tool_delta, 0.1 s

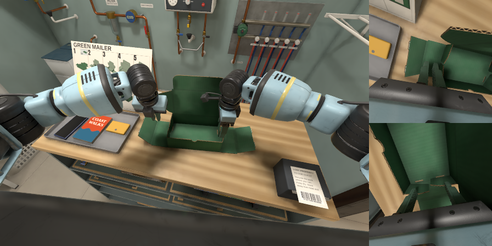R 153 476 397, 0 100 1, 10 -1 100, 69. L -114 443 421, 3 97 24, 99 0 -10, 11. Base. Head 6 49. Camera 1413, 0 75 66, 100 0 0

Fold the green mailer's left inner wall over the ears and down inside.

R500499511501500500501 L504456505500480500490 B500500500
